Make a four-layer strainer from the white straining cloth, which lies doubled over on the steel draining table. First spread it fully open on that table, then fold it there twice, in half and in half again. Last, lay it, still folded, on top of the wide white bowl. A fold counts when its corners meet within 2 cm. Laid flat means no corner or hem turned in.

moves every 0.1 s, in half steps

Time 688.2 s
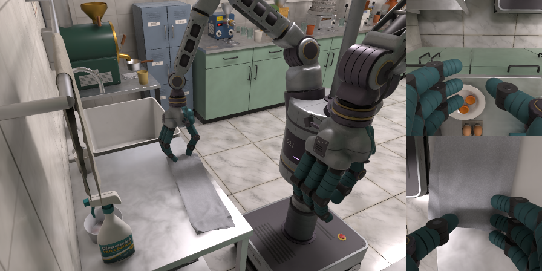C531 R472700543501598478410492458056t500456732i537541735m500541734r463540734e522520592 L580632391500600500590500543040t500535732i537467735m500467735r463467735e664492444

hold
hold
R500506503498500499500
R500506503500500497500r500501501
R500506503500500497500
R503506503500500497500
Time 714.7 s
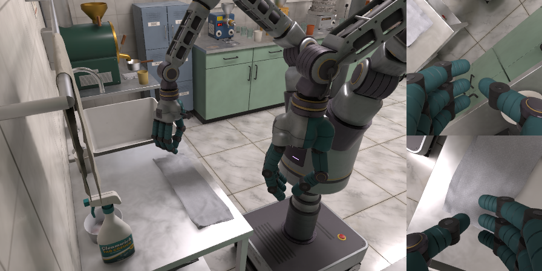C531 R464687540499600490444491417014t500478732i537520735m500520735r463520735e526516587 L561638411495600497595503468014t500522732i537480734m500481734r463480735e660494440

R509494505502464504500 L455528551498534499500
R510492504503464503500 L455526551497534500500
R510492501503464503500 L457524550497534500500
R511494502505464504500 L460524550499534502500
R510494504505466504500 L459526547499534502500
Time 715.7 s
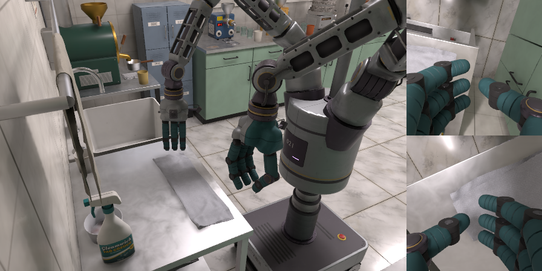C531 R468685541497600495508495400014t500477732i537520735m500520734r463519735e528514591 L539654435495600496558500418014t500523732i537480734m500480735r463480735e640508425

R510496504503466503500 L469524536499532502500
R510496501503464503500 L471522533499534502500
R509496502503466503500 L474522530499534502500
R507496504505466504500 L478522529499532502500
R509496502503466505500 L481522525499532502500
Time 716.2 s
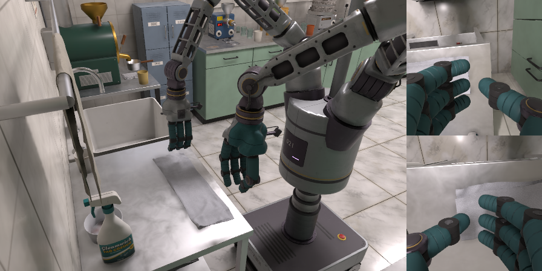C531 R469685541495600497540499408014t500477732i537520735m500520734r463519735e528513593 L532661443495600496531498405014t500523732i537480734m500480735r463480735e630516421

R508496499502464504500 L483520522499532502500
R509496502503464503500 L486520519499532502500e476534479
R506496502502466501500 L487520518500532500500
R507496501502466501500 L490520515500532500500
R507496504503466500500 L488520514500532500500
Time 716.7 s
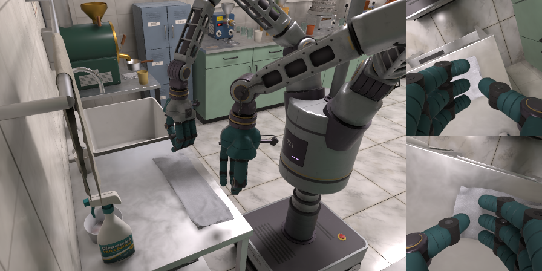C531 R471685541494600497568502427014t500477732i537520735m500520734r463519735e528513596 L528667448495600497500497400014t500523732i537480734m500480735r463480735e624523417

R507498504501464498500 L488518514499532502500
R506498502501464498500 L490518515500532500500
R506498502501466498500 L491518513498532499500
R507498501502466501500 L492520512498532499500
R506498502502464501500 L492520512500532500500
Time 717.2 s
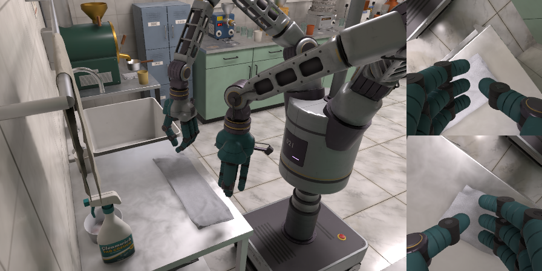C531 R472685542495600497588503453014t500477732i537520735m500520734r463519735e527515600 L525673451496600498470497405014t500523732i537480734m500480735r463480735e619529415

R507498501501464498500 L492518512500532500500e482534484
R506498500501466498500 L491516511499532502500e482534487
R506500502501466498500 L491518511497532500500
R506500502500466500500 L494518510498532499500
R505498504500466500500 L494516510500530500500
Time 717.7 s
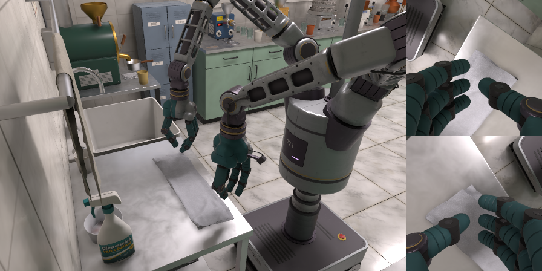C531 R473686542496600497599503484014t500477732i537520735m500520734r463519735e525517604 L522679453496600499443497418014t500523732i537480734m500480735r463480735e614536412

R507498501501464498500 L495516509500530500500
R507498501503464500500 L495514506498532499500
R504500501502466501500 L496516507498532499500
R504502501500466500500 L498516506498532499500e485532490
R506500502501464498500 L499514504500530500500
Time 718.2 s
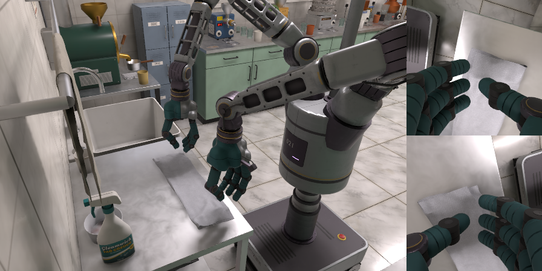C531 R474686542497600498598503518014t500477732i537520735m500520734r463519735e524519607 L521684455498600499421497438014t500523732i537480734m500480735r463480735e611542411

R506500502503464500500 L499514504500530500500
R506500500503466500500 L499514504499532502500
R504502501500468500500 L500514503497530500500
R502500501500480500500 L502506501498518499500
hold
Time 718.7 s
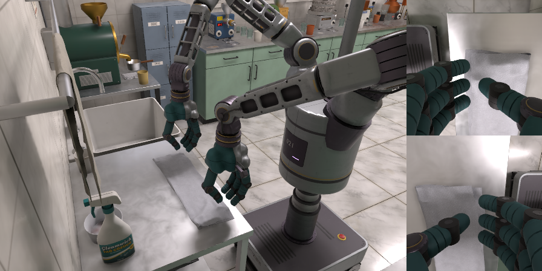C531 R475687542498600499590503543014t500477732i537520735m500520734r463519735e522521609 L520687456498600499409498458014t500523732i537480734m500480735r463480735e609547409

hold
hold
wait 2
L501498498
L501500498
hold
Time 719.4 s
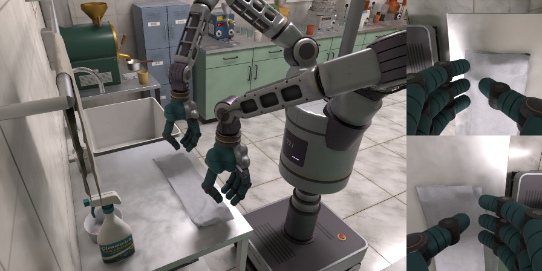C531 R475687542498600499591503542014t500477732i537520735m500520734r463519735e522521609 L520687455498600499410498457014t500523732i537480734m500480735r463480735e609547409

hold
hold
R503512500500494500500 L502512501
R501530498500488500500 L500528500
R500538497500488500500 L500536500
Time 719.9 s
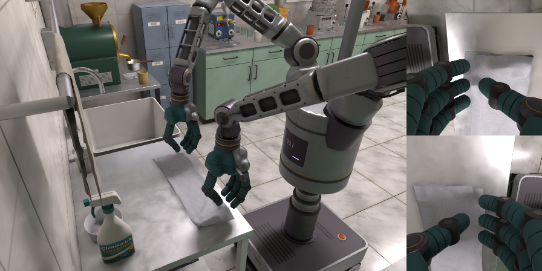C531 R475691542498600499588502547014t500477732i537520735m500520734r463519735e521523608 L520692455498600499410498457014t500523732i537480734m500480735r463480735e607548409

R500534497500490500500 L500532500e489532491
R501526498499492502500 L502526501
R503522500499494502500 L503522500
R503516500 L502518501
R502514501 L502514501
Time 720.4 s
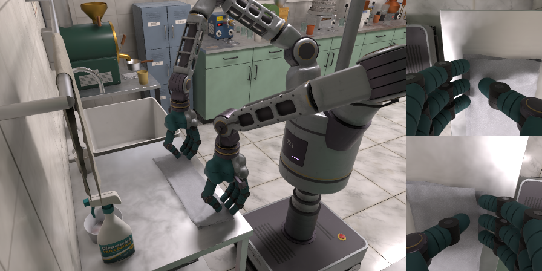C531 R475699541498600499586502552014t500477732i537520735m500520734r463519735e517528606 L520699455498600499410498457014t500523732i537480734m500480735r463480735e605554408

R502512501 L502512501
R502510501 L503510500
R502508501 L503508500
R502504501 L502504501
Rr500501500 L502504501r500499500
